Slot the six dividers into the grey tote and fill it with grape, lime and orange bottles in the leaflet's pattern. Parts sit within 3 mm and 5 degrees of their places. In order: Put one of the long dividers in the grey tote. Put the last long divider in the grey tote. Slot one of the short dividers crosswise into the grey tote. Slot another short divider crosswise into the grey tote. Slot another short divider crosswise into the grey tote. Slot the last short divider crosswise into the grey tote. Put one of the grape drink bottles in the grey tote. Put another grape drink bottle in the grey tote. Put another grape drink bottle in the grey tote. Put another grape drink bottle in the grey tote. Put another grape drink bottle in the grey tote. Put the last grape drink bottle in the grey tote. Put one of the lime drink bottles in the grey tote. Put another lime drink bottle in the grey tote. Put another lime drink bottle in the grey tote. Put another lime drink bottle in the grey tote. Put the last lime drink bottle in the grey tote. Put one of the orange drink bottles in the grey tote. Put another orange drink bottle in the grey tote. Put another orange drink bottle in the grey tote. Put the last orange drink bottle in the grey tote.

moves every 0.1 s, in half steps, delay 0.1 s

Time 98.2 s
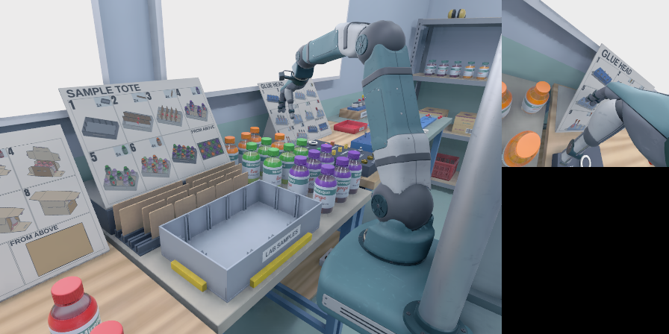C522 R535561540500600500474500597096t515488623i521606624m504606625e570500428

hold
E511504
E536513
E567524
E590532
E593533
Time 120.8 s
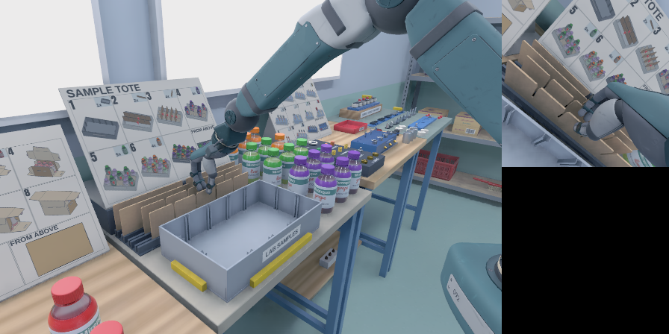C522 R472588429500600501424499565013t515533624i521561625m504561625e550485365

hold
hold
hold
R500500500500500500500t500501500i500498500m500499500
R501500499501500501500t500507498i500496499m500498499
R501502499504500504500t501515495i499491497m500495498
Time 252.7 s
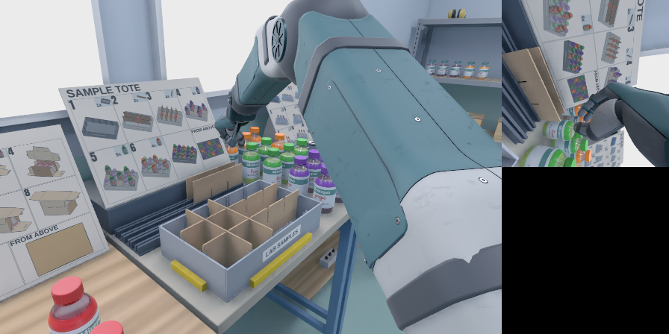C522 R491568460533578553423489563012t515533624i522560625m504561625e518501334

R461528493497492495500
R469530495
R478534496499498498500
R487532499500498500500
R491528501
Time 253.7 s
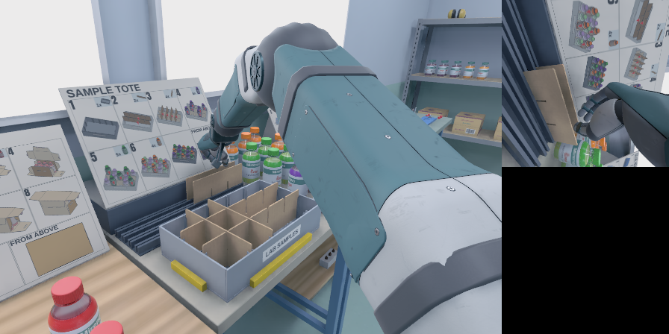C522 R480582458532578554419493558012t515533624i522560625m504561625e513508337

hold
R498500501
R498504501
R497510500
R499512498
R500510500
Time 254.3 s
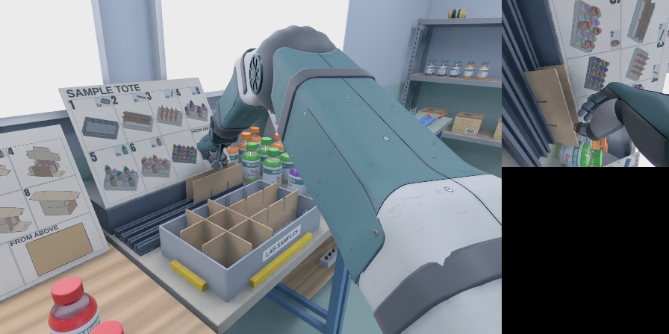C522 R480583458531578554419493558012t515533624i522560625m504561625e513509337

R500510500
R498510501
R497512500
R499510498
R499510498
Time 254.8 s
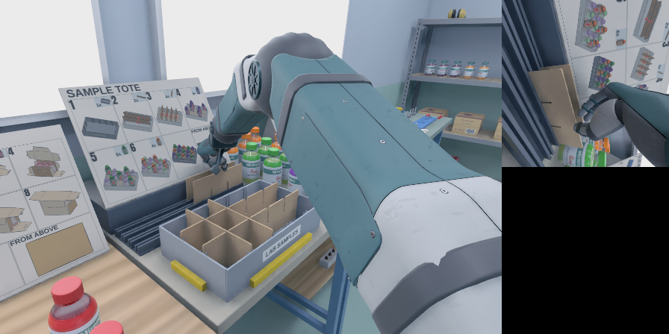C522 R480586458531578554419493558012t515533624i522560625m504561625e512510338

R500510500
R500510500
R500508500
R500506500
R502506499
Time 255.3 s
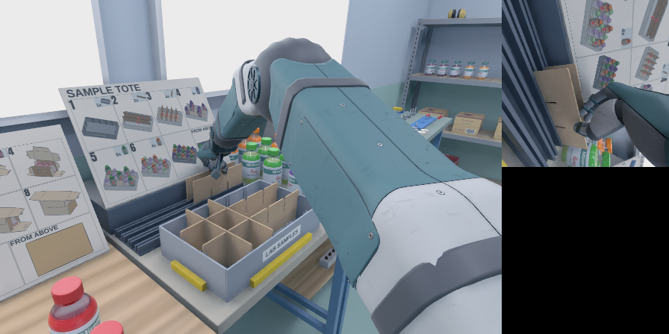C522 R480588458531578554419493558012t515533624i522560625m504561625e512512338

R502508499
R500510497
R500508497
R500508500
R500506500
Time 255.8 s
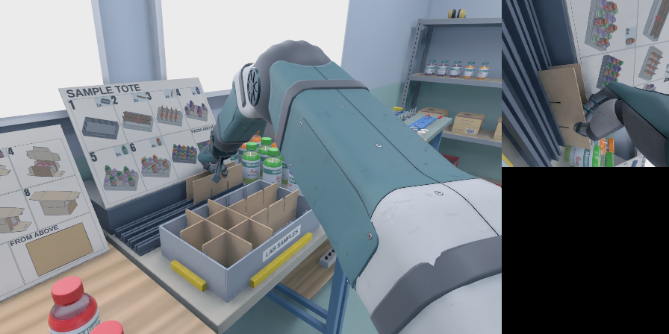C522 R480591458531578554419493558012t515533624i522560625m504561625e512512339

R500506500
hold
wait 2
Rt500504501i499497501m500495500
R498500501
Rt500505500i500495500m500494500
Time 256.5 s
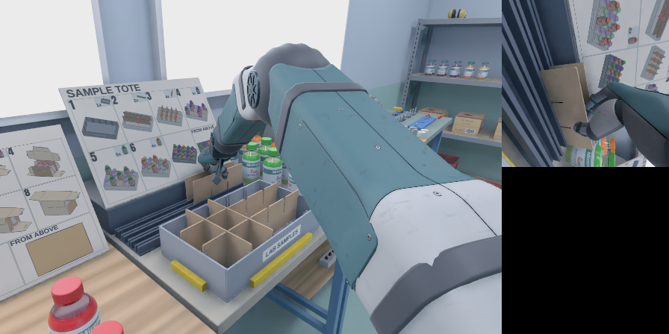C522 R480592458531578554419493558011t515534624i521559625m504559626e512513339

R498500501t500506500i500493500m500494500
Rt500506500i500494500m500495500
Rt500506498i500496498m500498499
Rt502518492i499489494m500495496
Rt504529485i498483490m501491494
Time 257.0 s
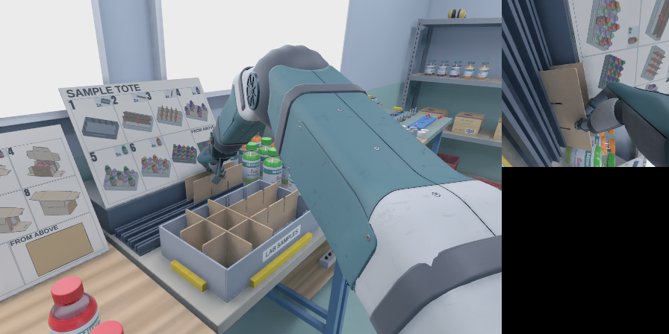C522 R480592458531578554419493558000t515539625i521553626m504553626e512514339

Rt504530484i498481490m501490494
Rt503530485i496480490m501489494
hold
R497498500t503529485
R497494500
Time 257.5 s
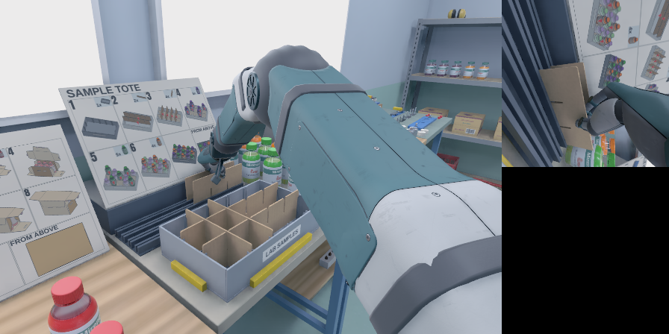C522 R480592458531578554419493558000t515541624i522553625m504553625e512514339

R500488500
R500484500
R500484500
R499484498
R499480498
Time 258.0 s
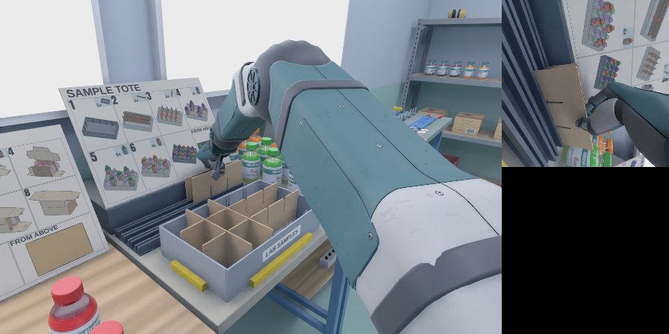C522 R479589458531578554419493558000t515541624i521553625m505553625e512512339

R500476500500500500500
R500466500
R500458500
R500454500
R500454500
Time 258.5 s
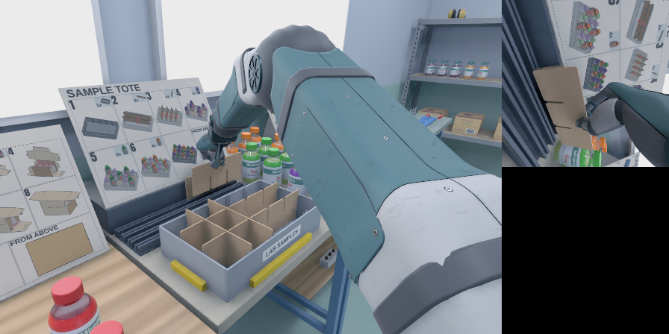C522 R479581458531578554419493558000t515541624i521553625m505553625e513508337

R500454500
R500452500
R500454500
R500458500
R501468502
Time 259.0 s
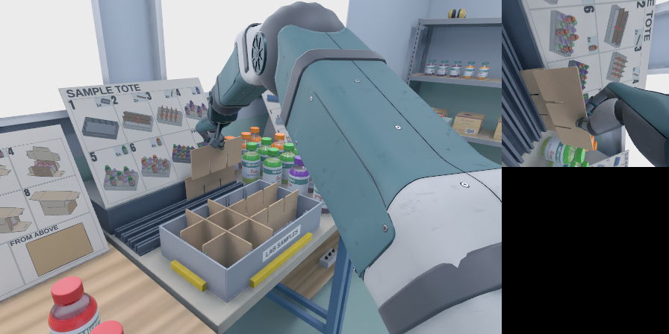C522 R479568458531578554419493558000t515541624i521553625m505553625e513503335

R501480502
R500490500
hold
hold
hold
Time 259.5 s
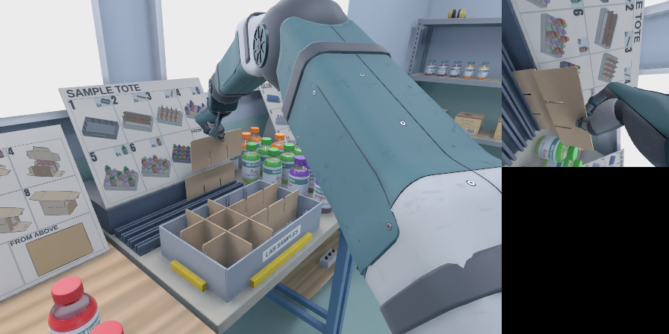C522 R479563458531578554419493558000t515541624i521553625m505553625e514502334

B499500501
B496500503
B492500506
B488500510
B483500514
B479500517
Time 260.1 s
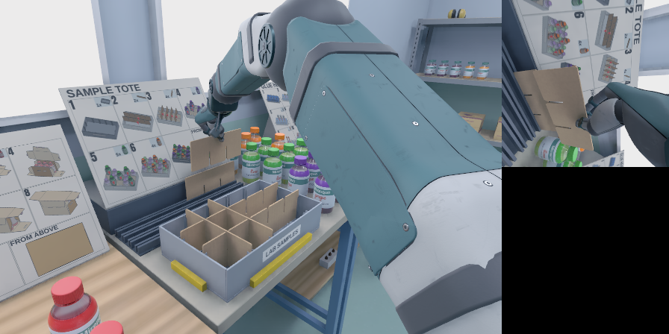C522 R479563458530578554418493556000t515541624i521553625m505553625e515502334

B475500520
B471499523
B467499526
B463499528
R500500500 B459499531
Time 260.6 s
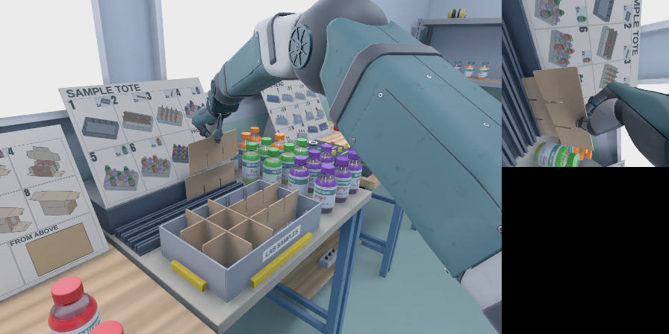C522 R477563454526578557413493549000t515541624i521553625m505553625e524502333

B456499535
B453498538
R499500498 B449498542
B446498543
B443498545
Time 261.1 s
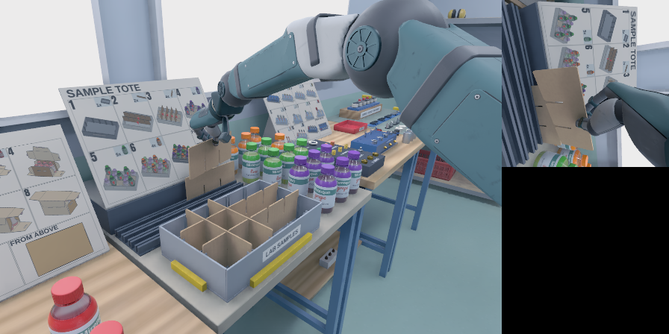C522 R476563447518578560407493537000t515541624i521553625m505553625e539502334

B440497547
B438497550
B436497551
R498500500 B433497552
B431496554
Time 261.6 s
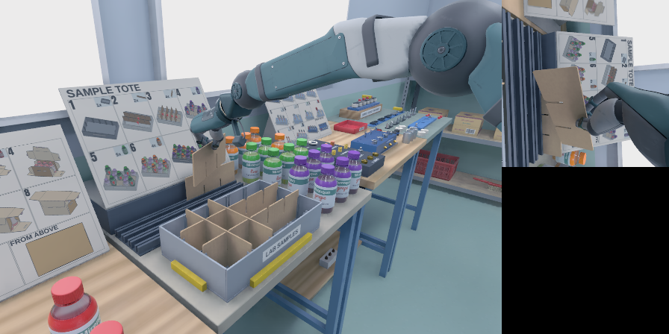C522 R476563438506578562402493519000t515541624i521553625m505553625e559502339

R500500500 B430496556
Rt504529485i498481491m500488494 B429496556
B427496557
B426496559
B425496559
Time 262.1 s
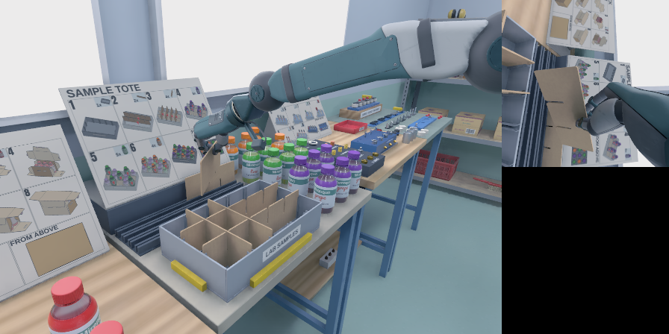C522 R478563428493578562400493498000t515541624i522553625m502552625e580502349

B425496559
B425495560
B425495560
B425495558
B426496557
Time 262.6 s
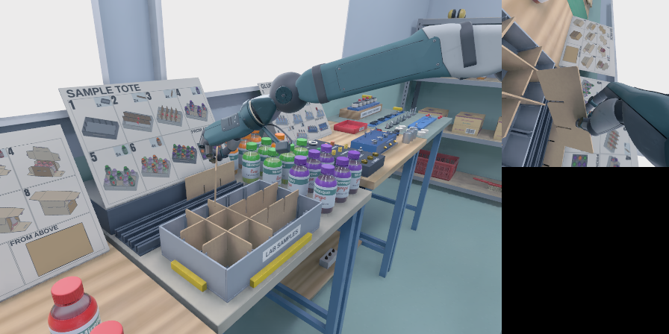C522 R482563417479578558404493475000t515541624i522553625m502552625e600502364

B426496557
B427496557
B428496557
B431496555
B432496554
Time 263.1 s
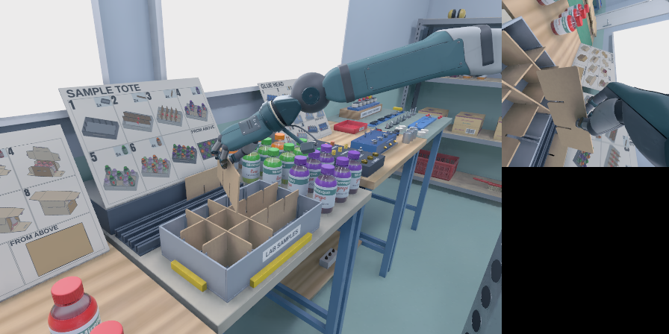C522 R489563410467578552411493454000t515541624i522553625m502552625e616502383

B434496552
B435496550
B438496548
B441497545
B443497542
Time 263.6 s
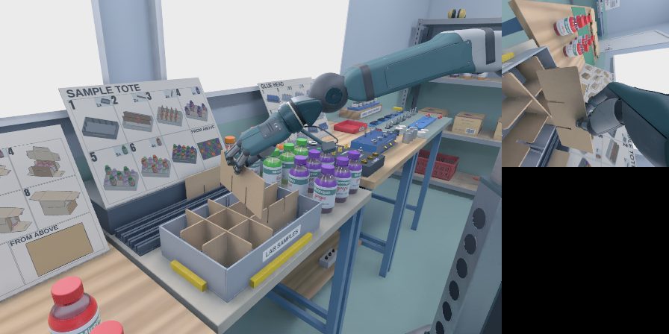C522 R496563402456578544423493437000t515541624i522553625m502552625e626502402

Rt503529485i498480490m503489493 B446497540
B449498537
B453498533
R499500501 B456498532
B460499529
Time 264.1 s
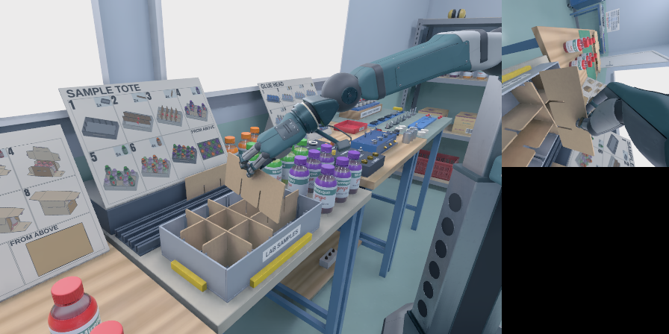C522 R503563399450578537434493425000t515541624i520553625m501551624e631502419

B464499524
B467499523
B471499520
B476500516
R500500500t502529485 B479500512
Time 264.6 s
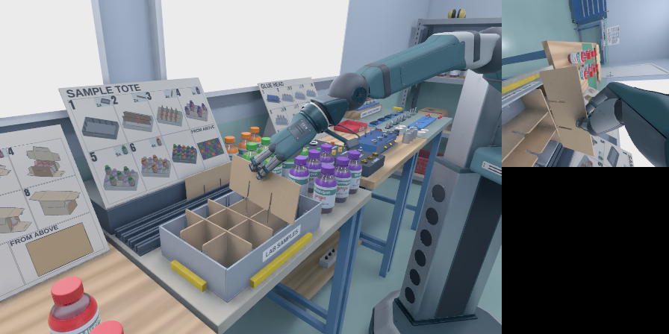C522 R508563396446578531443493418000t515541624i520553625m501551624e632502431

B483500511
B488500509
R500500500 B492500506
B496500505
hold
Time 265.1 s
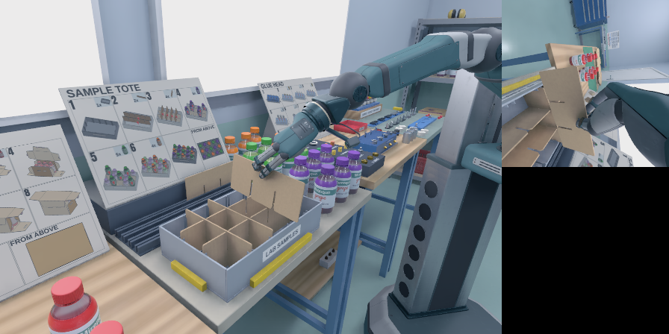C522 R509563398445578529445493417000t515541624i520553625m501551624e632502437

hold
hold
hold
hold
hold
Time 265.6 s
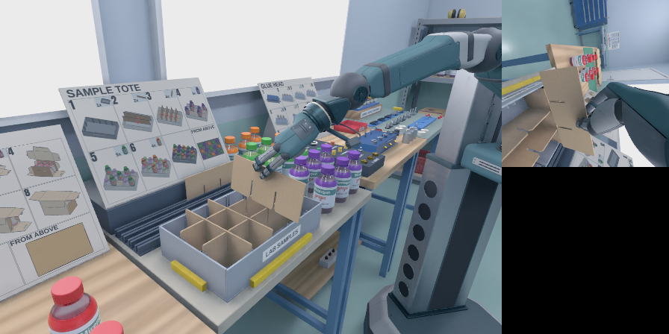C522 R509563397445578529446493416000t515541624i520553625m501551624e632502437

hold
hold
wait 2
Rt501529485
hold
hold
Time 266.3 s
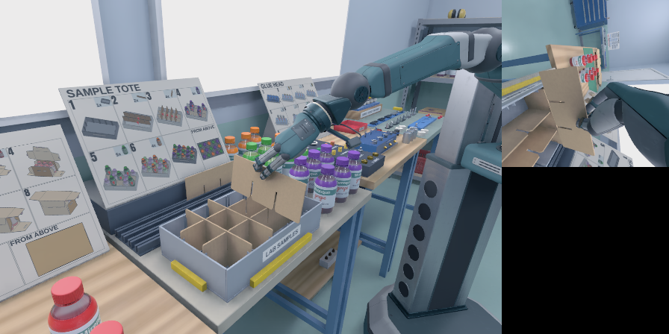C522 R509563397445578529446493416000t514541624i520553625m501551624e633502437

hold
B498500500
B488500500
B472500500
B460500497
B458500496
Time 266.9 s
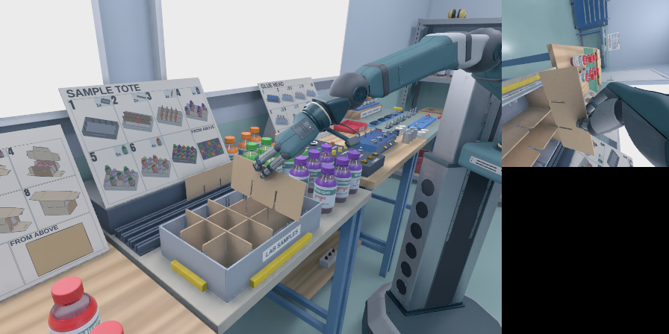C522 R509564400445578529447493416000t514541624i520553625m501551624e632502442

B466500497
B480500498
hold
hold
hold
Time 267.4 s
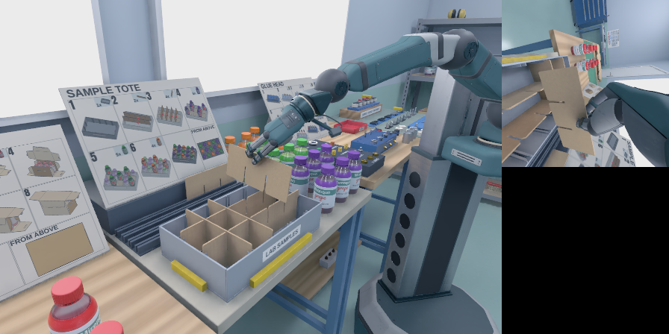C522 R505563418445578529446493416000t514541624i520553625m501551624e628502457

hold
hold
hold
hold
hold
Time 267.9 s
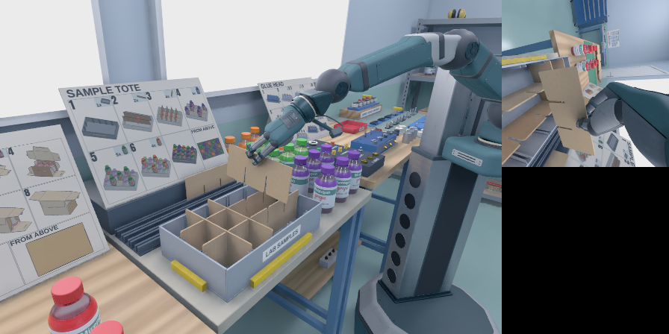C522 R505563417445578529446493416000t514541624i520553625m501551624e629502456

hold
R501502497t500529485m504489494
R500504493501498497500
R501508487504498495500m501490495
R501512483505496492500m496493497
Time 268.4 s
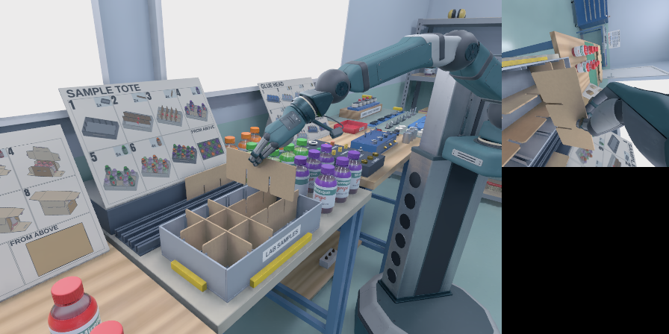C522 R506564416446579529446494416000t513541624i520552625m509553625e628503456

R499512479505496492500i499482491m497491496
R499512479505496492500t503529485m500488494
R500514486504496495500m501486492
R502514492
R501510497t505529486i497484492m500486493
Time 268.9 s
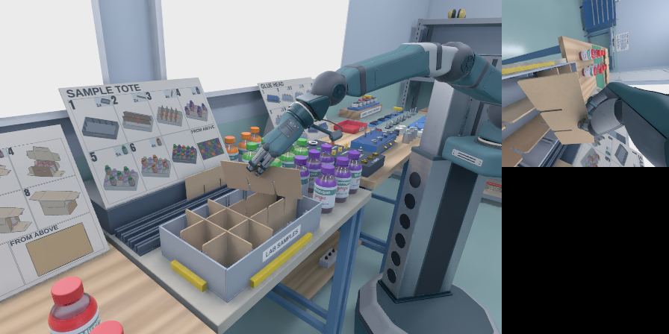C522 R506568411449581531449501414000t511542623i523550624m506555626e626509453

R502506499
Rt506529485
hold
R500500500t508529485i499485492
hold
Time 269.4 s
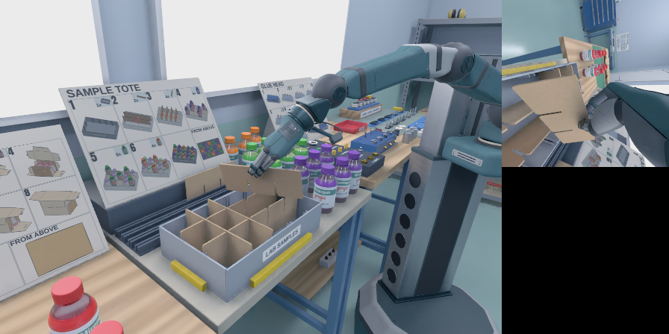C522 R506569411449581530449501414000t511542623i521550624m507555626e626510453

Rt508527487i499486493m497487493
Rt507523490i497489495m497489495
Rt508521492i499490496m499487494
Rt509519492i503490496m501488494
Rt508518493m501490495
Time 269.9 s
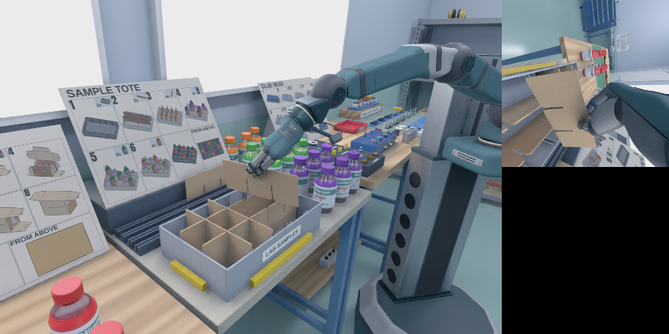C522 R506569411449581530449501414000t512541624i519553625m505554626e626510453

Rt507517493i500490496m500491495
hold
Rt506516493i498491496
Rt506516494
Rm500492496
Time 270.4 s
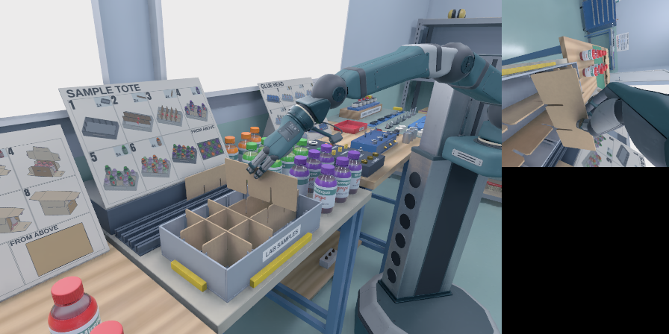C522 R506569411449581530449501414000t513541624i521553625m504553625e626510453

B501500500
B504500500
Rt507516494i500491497 B507500500
B510500500
B512500500
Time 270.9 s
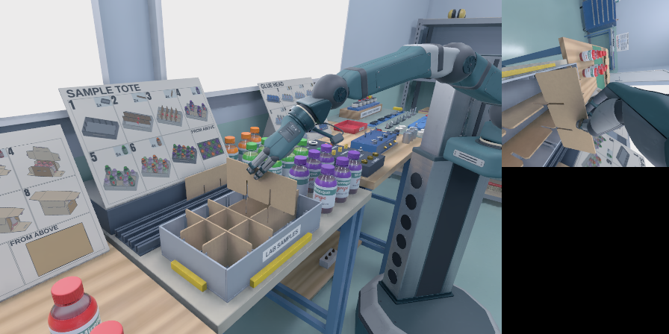C522 R506569409449581531449501414000t514540624i521554626m503552625e626510451

B513500501
B514500501
B515500501
B514500500
B513500500
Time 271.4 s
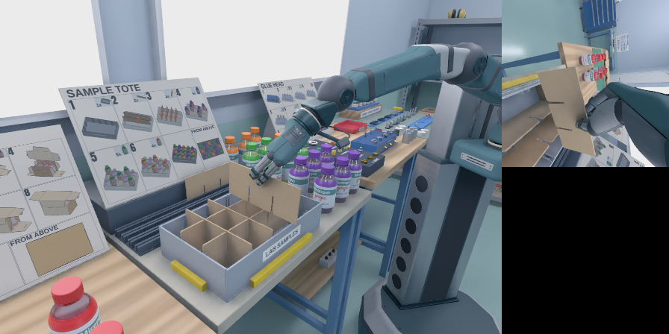C522 R508569401449581531449501414000t515540624i521554626m503552625e627510444

B512500500
B509500500
B507500500
hold
hold
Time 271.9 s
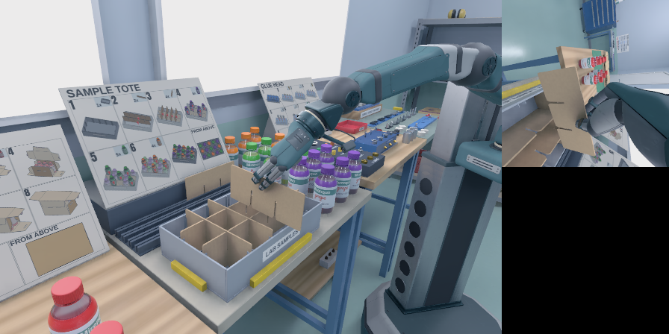C522 R509569396449581530449501414000t515540624i521554626m503552625e628510439

Ri499490496m501495497
hold
hold
R501500497
R501500497
R501500494
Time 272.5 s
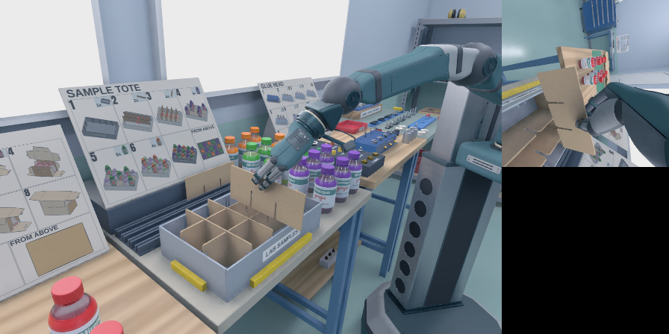C522 R509569396449581530449501414000t515540624i521554626m504552625e628510438

R503498491499500498500
R502498489
R502498489499500498500
R502498489
R502496489497500499500
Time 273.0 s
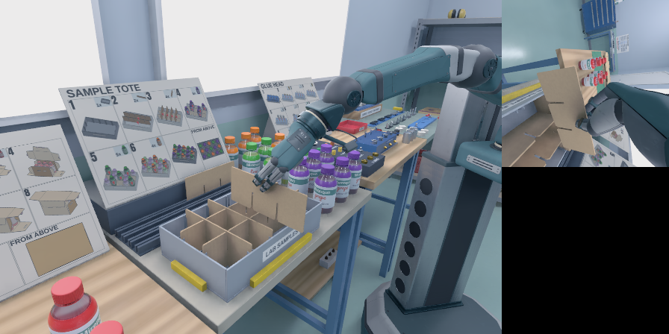C522 R509569394450582530449501414000t515540624i521554626m504552625e628511437

R502498492
hold
hold
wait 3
R502498499
hold
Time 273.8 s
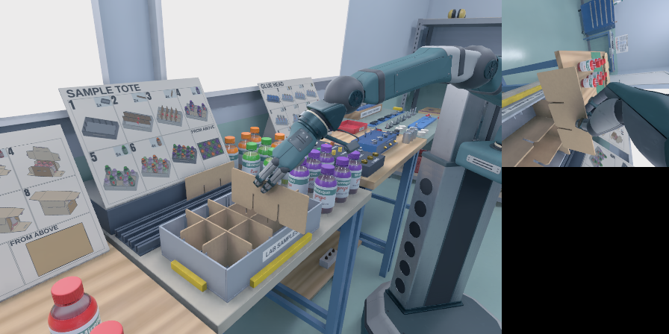C522 R509568392451582529449500414000t515540624i521554626m504552625e628511437

hold
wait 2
B499500500
B497500500
R500500500 B494500500
B491500500
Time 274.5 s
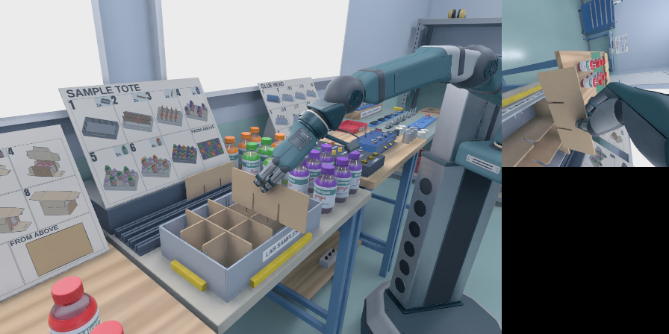C522 R509568393451582529449500414000t515540624i521554626m504552625e628511438

B489500500
B488500500
B487500500
B486500500
B485500500
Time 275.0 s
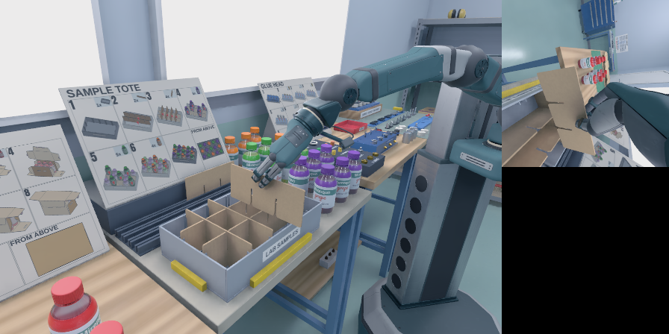C522 R508568399451582529449500414000t515540624i521554626m504552625e627511443

B484500500
B484500500
B486500500
B487500500
B488500500
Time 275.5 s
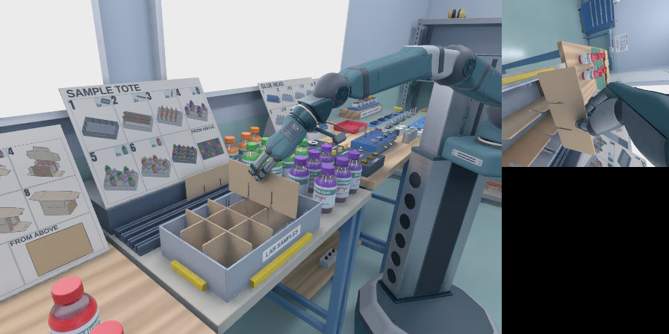C522 R507568407451582529449500414000t515540624i521554626m504552625e626511451

B490500500
B492500500
B494500500
hold
hold
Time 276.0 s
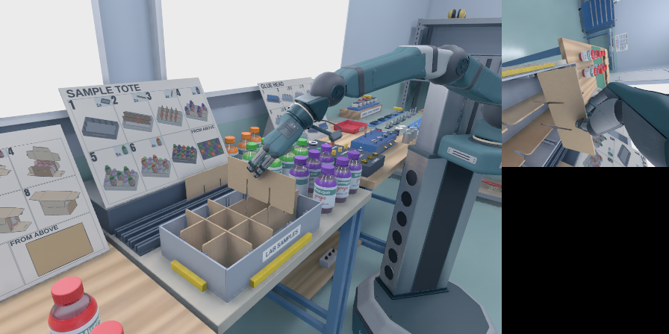C522 R506568412451582529449500414000t515540624i521554626m504552625e625511456

hold
hold
hold
R499500498
R498504497t504516494m500495498
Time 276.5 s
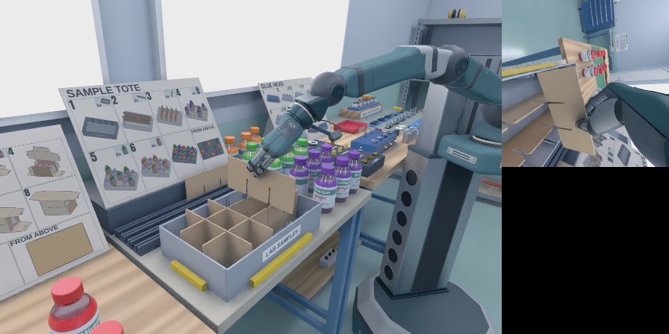C522 R506568411451582529449500414000t515540624i521554626m504552625e625511456

R496508498
R496510498
R499512498
R502512499
R502510499
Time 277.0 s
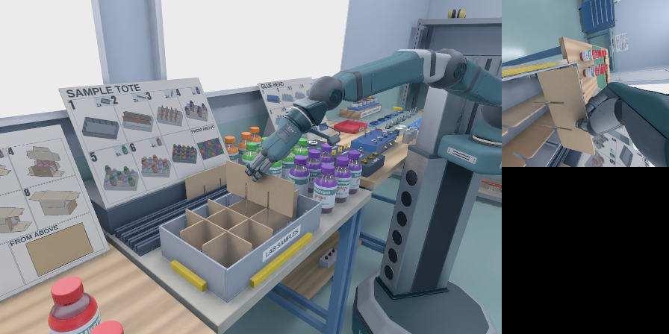C522 R505571411451582529450500414000t515540624i521554626m503552625e624513456

R500510500
R500508500
hold
hold
hold
hold
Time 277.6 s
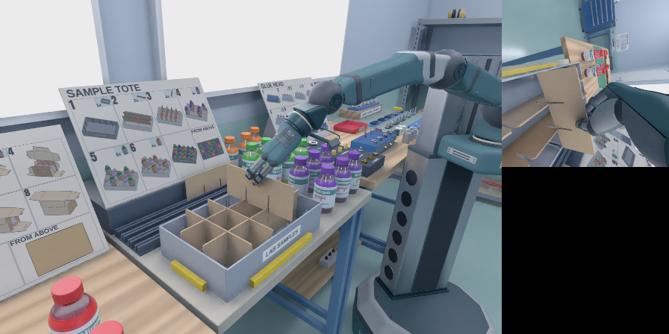C522 R505573411451582529450500414000t515540624i521554626m503552625e624514456

hold
R498500501
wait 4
R499502503
R499506503
R499508503
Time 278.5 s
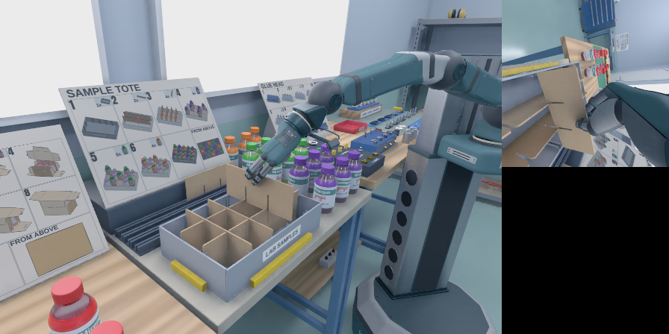C522 R505573411451582529449500414000t515540624i521554626m503552625e624514456

R498508501
R500508500
R500506500
R500506500
R500506500
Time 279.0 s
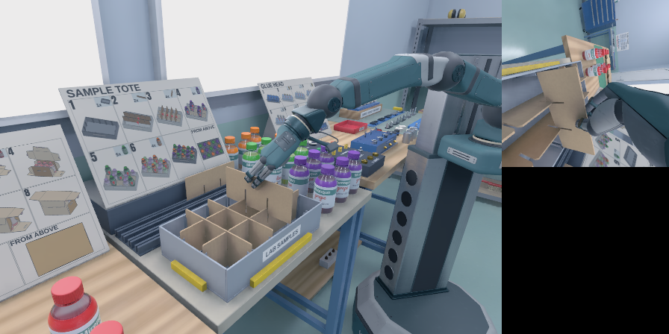C522 R505575411451582529449500414000t515540624i521554626m503552625e623515456

R500508500
R500508500
R500508500
hold
hold
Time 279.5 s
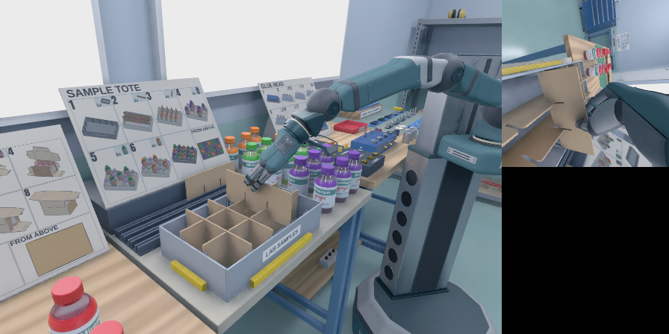C522 R505577411451582529449500414000t515540624i521554626m503552625e623516455

hold
R500502500
R500506500
R503510501
R503512501
R500512500
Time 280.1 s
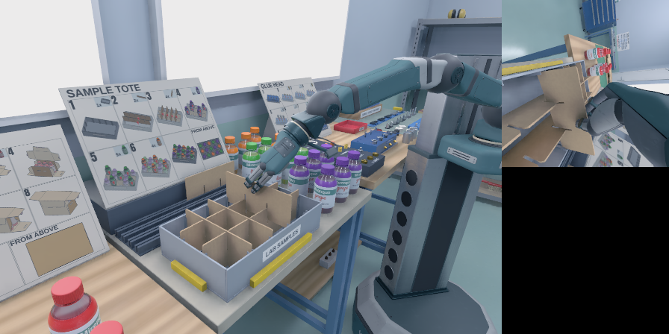C522 R505579411451582529449500414000t515540624i521554626m503552625e623516455

R500512500
R501510502t503515495m501494497
R503510501
R503512501
R500512500
